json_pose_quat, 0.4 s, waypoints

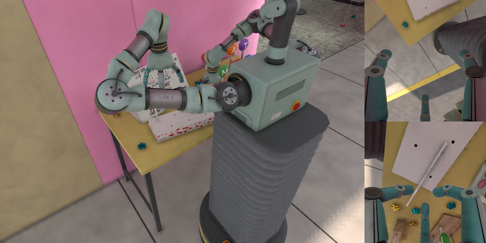R 467 -79 138, 0 1 -100, 99 -14 0, 38, tips 0 -33 135, 21 12 133, -21 12 133. L 242 340 469, 0 0 -100, 0 -100 0, 142, tips 0 82 147, 71 -41 147, -71 -41 147. Base. Camera -475 684 988, 65 -38 -66, -54 -84 -4
{"right": {"position": [0.467, -0.079, 0.138], "rotation": [0.001, -0.754, -0.657, -0.003], "gripper": 0.038, "thumb": [0.000, -0.033, 0.135], "index": [0.021, 0.012, 0.133], "middle": [-0.021, 0.012, 0.133]}, "left": {"position": [0.242, 0.340, 0.469], "rotation": [0.000, 1.000, 0.001, -0.001], "gripper": 0.142, "thumb": [0.000, 0.082, 0.147], "index": [0.071, -0.041, 0.147], "middle": [-0.071, -0.041, 0.147]}, "base": [0.000, 0.000, 0.000]}

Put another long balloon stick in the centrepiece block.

{"right": {"position": [0.467, -0.080, 0.137], "rotation": [0.001, -0.755, -0.655, -0.002], "gripper": 0.027, "thumb": [0.000, -0.023, 0.133], "index": [0.017, 0.010, 0.133], "middle": [-0.018, 0.010, 0.133]}, "left": {"position": [0.243, 0.340, 0.469], "rotation": [-0.001, 1.000, 0.001, -0.001]}}
